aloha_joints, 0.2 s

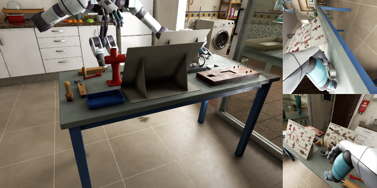R joints 70 64 -24 133 72 -85 61, 587 -232 1083, -8 34 -94, 100 0 -8, 46, tips 22 25 153, 34 91 155, 9 91 155. L joints 54 39 -3 68 92 -61 -135, 875 508 799, 84 0 -53, 0 100 0, 41, tips 22 -15 153, 22 -97 155, 8 -54 93. Torso joints 428. Base. Camera 1723 -894 1230, -70 54 -47, 61 79 1
[0.948, 0.684, -0.049, 1.187, 1.608, -1.068, -2.350, 0.34, 0.022, -0.015, 0.153, 0.022, -0.097, 0.155, 0.008, -0.054, 0.093, 1.223, 1.124, -0.418, 2.320, 1.258, -1.479, 1.061, 0.38, 0.022, 0.025, 0.153, 0.034, 0.091, 0.155, 0.009, 0.091, 0.155, 0.428, 0.000, 0.000, 0.000]

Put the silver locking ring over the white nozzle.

[0.948, 0.684, -0.049, 1.187, 1.608, -1.068, -2.350, 0.29, 0.022, -0.019, 0.153, 0.022, -0.092, 0.155, 0.008, -0.055, 0.093, 1.223, 1.124, -0.418, 2.319, 1.258, -1.479, 1.061, 0.39, 0.022, 0.025, 0.154, 0.034, 0.091, 0.155, 0.009, 0.091, 0.155, 0.428, 0.000, 0.000, 0.000]
